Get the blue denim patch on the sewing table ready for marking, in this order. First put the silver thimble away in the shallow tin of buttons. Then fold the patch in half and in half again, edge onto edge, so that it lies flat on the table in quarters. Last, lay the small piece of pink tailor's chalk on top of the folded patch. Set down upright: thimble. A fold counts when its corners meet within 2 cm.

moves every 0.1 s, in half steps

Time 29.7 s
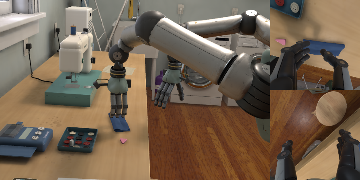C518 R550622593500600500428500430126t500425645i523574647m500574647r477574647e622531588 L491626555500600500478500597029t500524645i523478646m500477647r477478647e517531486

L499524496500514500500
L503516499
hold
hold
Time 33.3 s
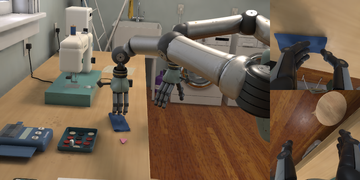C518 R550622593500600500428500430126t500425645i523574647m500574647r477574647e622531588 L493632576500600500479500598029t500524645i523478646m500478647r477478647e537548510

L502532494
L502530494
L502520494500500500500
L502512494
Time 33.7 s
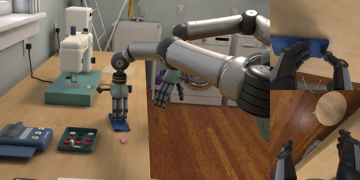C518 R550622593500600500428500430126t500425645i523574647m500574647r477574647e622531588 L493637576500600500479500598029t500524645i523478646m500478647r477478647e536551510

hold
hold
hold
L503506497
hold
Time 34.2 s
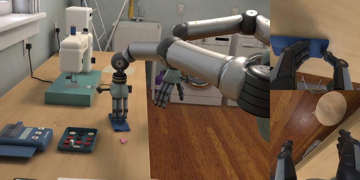C518 R550622593500600500428500430126t500425645i523574647m500574647r477574647e622531588 L493637576500600500479500598029t500524645i523478646m500478647r477477646e536552510

L504508495
hold
hold
Lt500499500i500499501
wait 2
Lt500497500i500503500m500503500r500503500
Lt500495500i500505500m500505500r500504500
Li500505500m500505500r500504500
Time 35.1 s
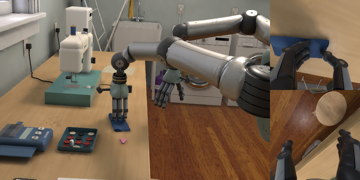C518 R550622593500600500428500430126t500425645i523574647m500574647r477574647e622531588 L493637576500600500479500598026t500523645i523480647m500479647r477479646e536552510

Lt500495500i500505500m500505500r500504500
Lt500495500i500505500m500505500r500504500
Li500505500m500505500r500504500
Lt500495500i500505500m500505500r500504501
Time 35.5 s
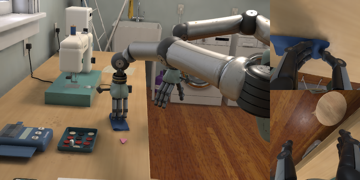C518 R550622593500600500428500430126t500425645i523574647m500574647r477574647e622531588 L493637576500600501479499598016t500518645i523485647m500485647r477484646e536552510

Li500505500m500505500r500504501
Lt500495500i500505500m500505500r500504500
Lt500495500i500505500m500505500r500505500
Li500505500m500506500r500505500
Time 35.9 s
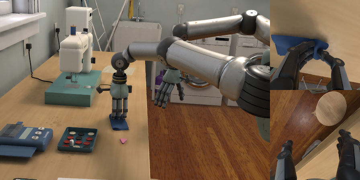C518 R550622593500600500428500430126t500425645i523574647m500574647r477574647e622531588 L493637576500600501479499598007t500514645i523491647m500490647r477489646e536552510

Lt500495500i500505500m500506500r500504500
Lt500500501i500505500m500506500r500505500
Lt500500499i500506500m500502499r500505500
Lt500500499r500505500
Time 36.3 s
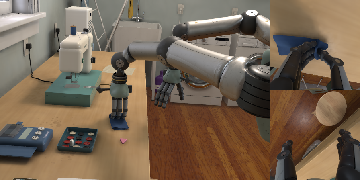C518 R550622593500600500428500430126t500425645i523574647m500574647r477574647e622531588 L493637576500600501479499598004t500514645i523496647m500493648r477494647e536552510

Li500504499r500505500
Li500501499r500503500
Lt500494498i500503498m500504499r500502499
Lt500488495i500506497m500507497r500504497
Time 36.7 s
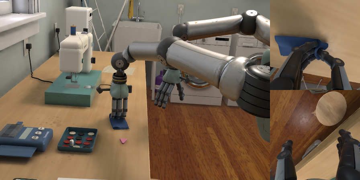C518 R550622593500600500428500430126t500425645i523574647m500574647r477574647e622531588 L493637576500600501479499598004t500514645i523499646m500493647r477498646e536552510

Lt500484493i500508496m500509496r500506496
Lr500505497
hold
Lr500502499
Li500503499
hold
L502492494500500500500
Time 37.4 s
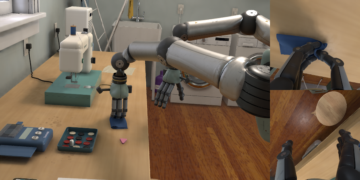C518 R550622593500600500428500430126t500425645i523574647m500574647r477574647e622531588 L493638576500600501479499598002t500512644i523504644m500492646r477501644e536552510

L503482491502502501500
L504470482508502501500
L506454477514500503500m500513495
L505444474522500503500t500491496
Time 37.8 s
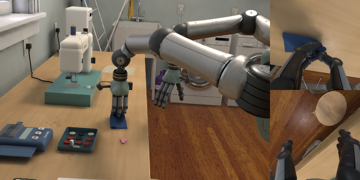C518 R550622593500600500428500430126t500425645i523574647m500574647r477574647e622531588 L493633574499600504480495598000t500507642i523506643m500490648r477501644e527543501

L508446471530502506500e408464381
L506450470535502508500r500502499e413484371
L505460474538502507500i500502499
L508470477538500507500
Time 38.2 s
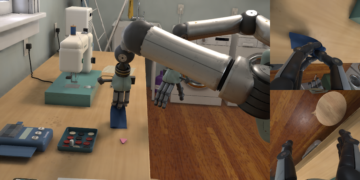C518 R550622593500600500428500430126t500425645i523574647m500574647r477574647e622531588 L494621569493595531482469593000t500507642i523506643m500489648r477502643e508537473

L508476477538500507500
L508482477536502506500r500502500
L507488473536502506500
L507490467538500507500t500491496
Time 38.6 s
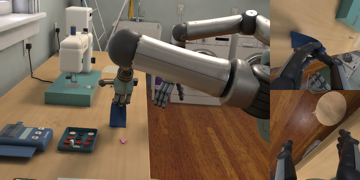C518 R550622593500600500428500430126t500425645i523574647m500574647r477574647e622531588 L495617564489582556484443581000t500507642i523507643m500490648r477502644e501542450

L509500455538500507500
L511512451534500505500
L510532459520500503500
L508546477504502501500m500514494r500502499
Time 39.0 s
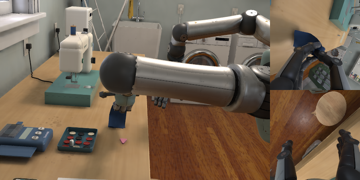C518 R550622593500600500428500430126t500425645i523574647m500574647r477574647e622531588 L496619555485567573486426566000t500506642i523507643m500489648r477503644e499551429

L504546495490502499500
L501534503486500497500
L503516503490500499500
L503502499496500499500
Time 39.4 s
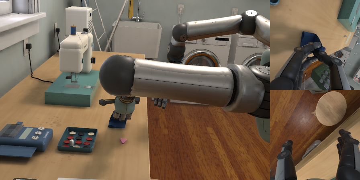C518 R550622593500600500428500430126t500425645i523574647m500574647r477574647e622532588 L496627555487572568486431571000t500506642i523507643m500489648r477503644e498553433

hold
L503498499
hold
hold
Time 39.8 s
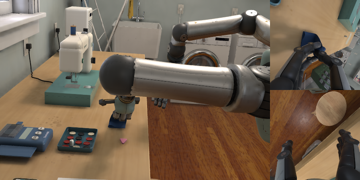C518 R550622593500600500428500430126t500425645i523574647m500574647r477574647e622531588 L496627554487572568486431571000t500506642i523507643m500489648r477503644e498553433

L504500501
hold
L502498501
hold
hold
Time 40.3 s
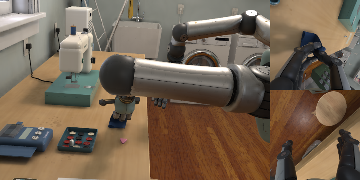C518 R550622593500600500428500430126t500425645i523574647m500574647r477574647e622531588 L496627555487573568486431571000t500506642i523507643m500489648r477503644e498553433

L501498503
L497502509496508501500
L492508516489518501500e500488538
L488512521485524499500
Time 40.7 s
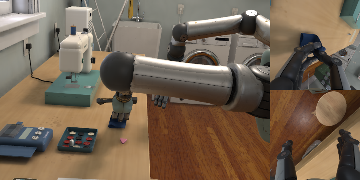C518 R550622593500600500428500430126t500425645i523574647m500574647r477574647e622531588 L495629557493576564492435576000t500506642i523507643m500489648r477503643e498552436

L485512525485526499500
L489510519489522501500
L493506514492516499500
L497502508
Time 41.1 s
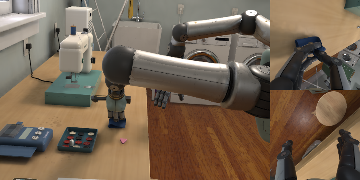C518 R550622593500600500428500430126t500425645i523574647m500574647r477574647e622531588 L492631561503581559503441581000t500506642i523507643m500489648r477504643e499550446

hold
hold
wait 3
L501496498
hold
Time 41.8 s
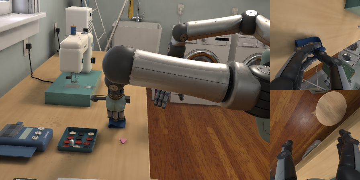C518 R550622593500600500428500430126t500425645i523574647m500574647r477574647e622531588 L492631561502581559503441581000t500506642i523507643m500489648r477504643e499550446

hold
hold
L502502501491498501500
L501506503481496500500
L502510505473496499500
